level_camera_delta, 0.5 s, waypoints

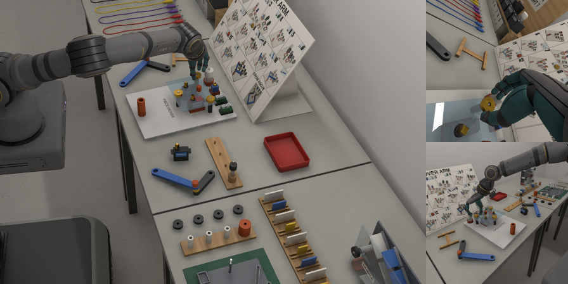R -6 1061 1356, 0 100 -1, 41 1 91, 35, tips 13 15 105, 18 62 106, 3 62 106. Camera 1134, 3 71 71, 100 -4 0

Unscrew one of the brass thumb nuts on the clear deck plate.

R500499497501620499501t500500500i499501500m500501500
